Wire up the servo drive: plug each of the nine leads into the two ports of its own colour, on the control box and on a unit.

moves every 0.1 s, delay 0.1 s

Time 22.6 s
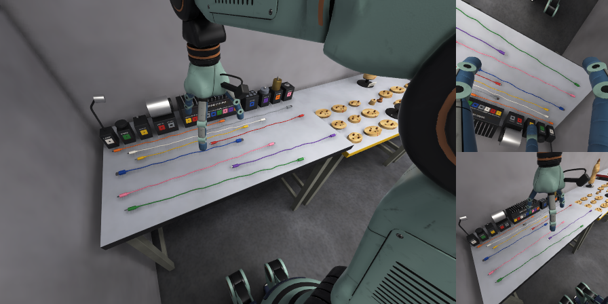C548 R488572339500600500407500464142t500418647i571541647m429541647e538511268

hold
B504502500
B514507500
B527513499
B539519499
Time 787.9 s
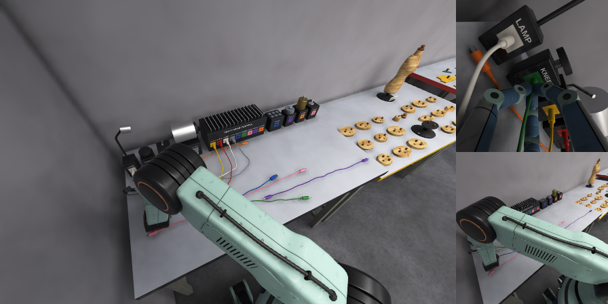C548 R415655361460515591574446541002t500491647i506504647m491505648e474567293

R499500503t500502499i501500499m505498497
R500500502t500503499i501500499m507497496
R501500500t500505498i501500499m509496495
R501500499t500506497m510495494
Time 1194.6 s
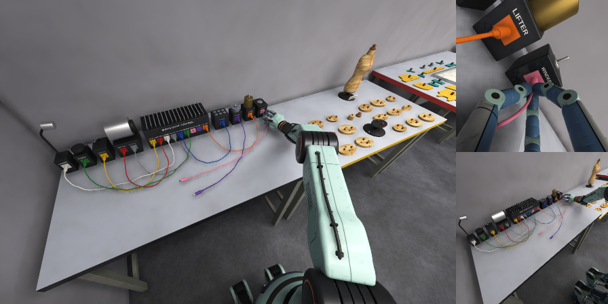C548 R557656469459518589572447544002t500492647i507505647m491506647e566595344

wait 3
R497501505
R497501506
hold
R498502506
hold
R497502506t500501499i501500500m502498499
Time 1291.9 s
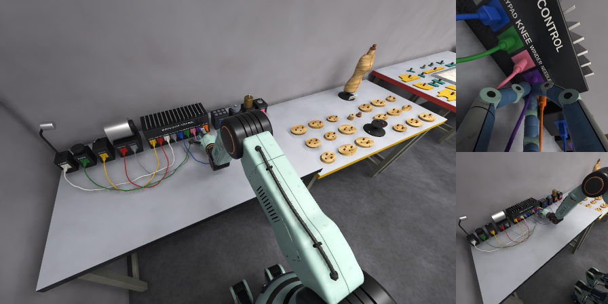C548 R466656428460517590574449543003t500489646i508504646m492503647e511570333

hold
R498500505t500502499i499498499m502500499
R499500506t500503498i499497498m503499498
Rt500504497i499496497m505498497
R498500506t500506496i499496497m506498497
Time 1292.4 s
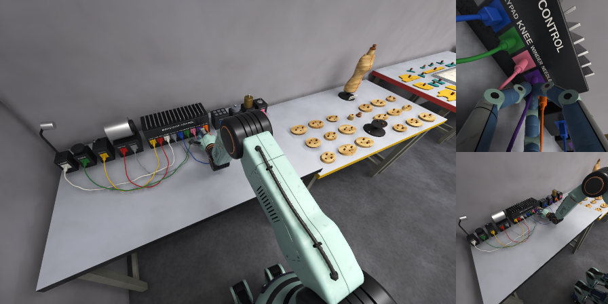C548 R466656428459518590574449544003t500490648i507505647m492504647e511570333

R498501506t500507495i498495498m507498497
Rt500509495i496494499
R498501505
R497501505
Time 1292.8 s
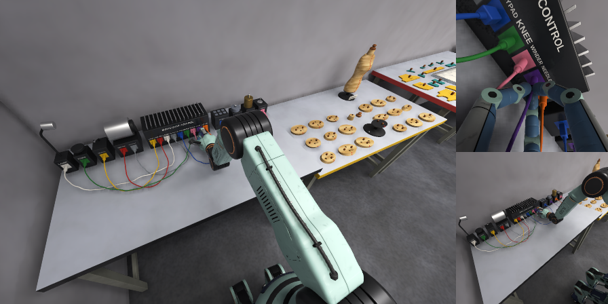C548 R466656428459517590574449544003t500490646i508505646m493504646e511571333

Rt500503501i498499501m501500501
R497500506t500505501i497499501
Rt500507500i496498501
R498500507t500509498m504499498
Rt500510495i498497500m506497496
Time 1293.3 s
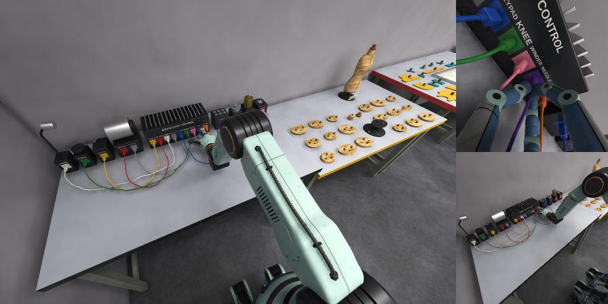C548 R466656428459518590574449544003t500491649i506505647m491505648e511570333

R498501508500500500500t500511492i499496500m508496495
hold
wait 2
R499502505
R499502503
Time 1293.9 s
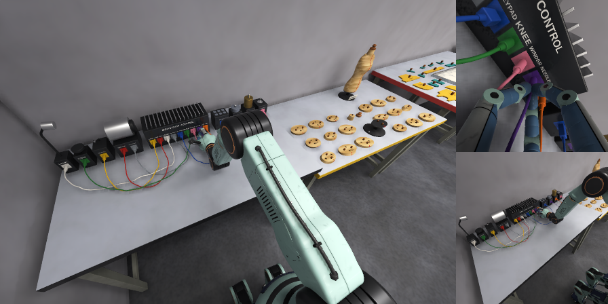C548 R466656428459517590574449544002t500490647i506504647m491505647e511570333

R500502501
R501501500
R501501499
R501501499
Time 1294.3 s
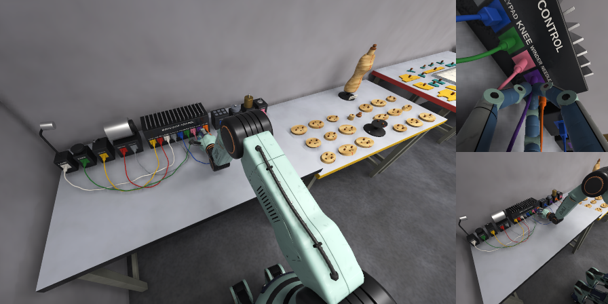C548 R466656427459517590574449543002t500491647i507505648m492505647e512570332

R501501499t500502499m502497498
Rt500503499m503496498
Rt500504498i499496499m504495497
Rt500506497m505494497
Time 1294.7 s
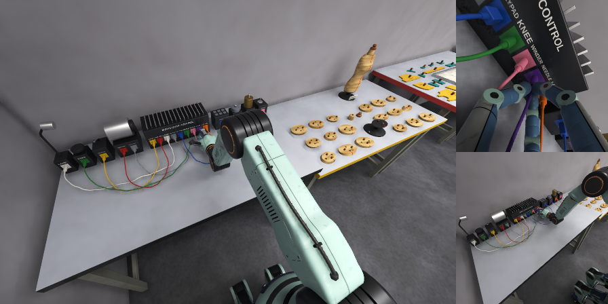C548 R466656427459517590574449543003t500490648i507504649m492505647e512570332

Rt500494498i509505500m497499498
Rt500490497m492503499
Rt500490497i509506500m491504500
Rt500491500i507504500m492506501
Rt500498502i503502499m498503501
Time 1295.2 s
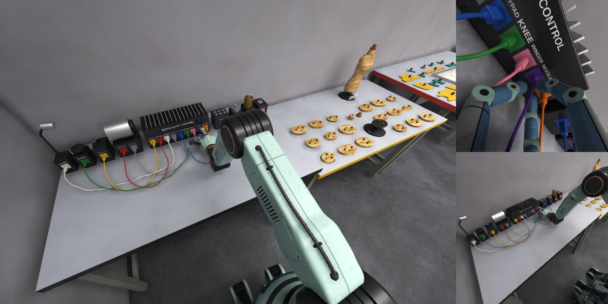C548 R466656427459518590574449544017t500482645i515508648m487506646e512570332

Rt500502502
Ri500500499
Rt500503500m501500500
hold
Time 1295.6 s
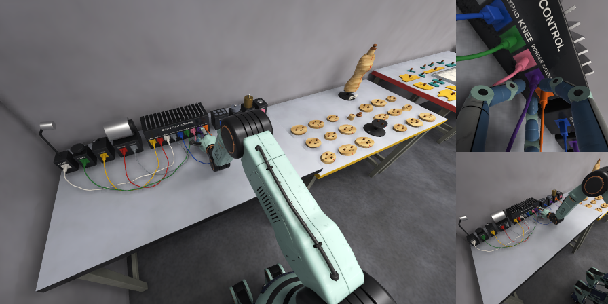C548 R466656427459518590574449544022t500481646i518510647m484509647e512570332

hold
R500497500
R501495499
R502490497
R502486495
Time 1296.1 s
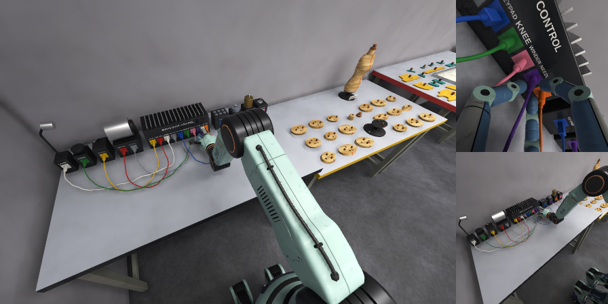C548 R467655427459518590574449544021t500483646i518510647m485509647e512569332

R503482492
R504479489
R505479489
R506480488499500500500
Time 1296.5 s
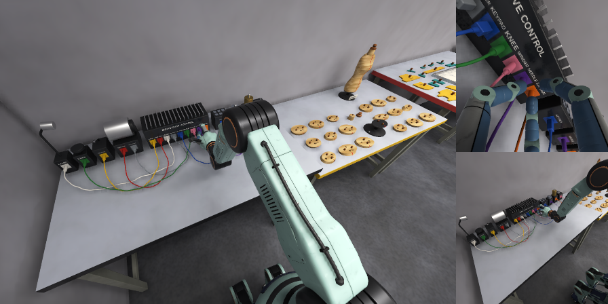C548 R468648423459518590574449544021t500483646i518510647m485509647e513561329

R508482486497501499500
R509484484494501498500
R510486484493501498500
R512487486493502498500
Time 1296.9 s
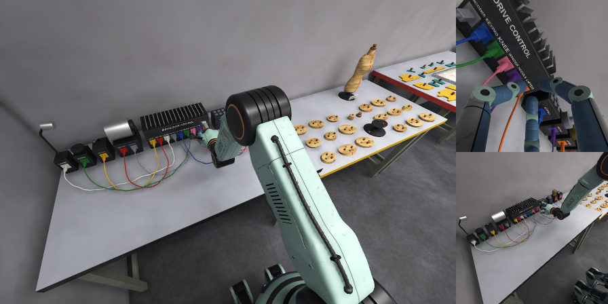C548 R471640417460522589574450545021t500483646i518510647m485509647e516550324

R510490489494502498500
R507493491496501499500
R505496493
R503498496498500499500
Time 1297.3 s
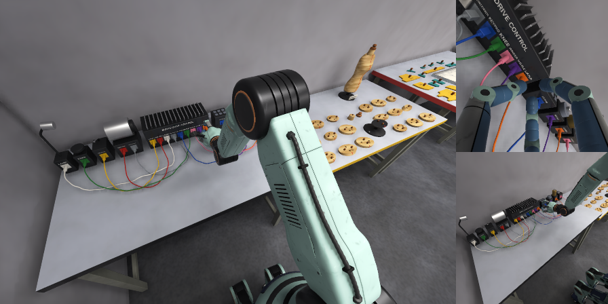C548 R476635412463531588574452548021t500483646i518510647m485509647e518541318

R501499499
hold
hold
R501498498t500472501i521512500m476514500
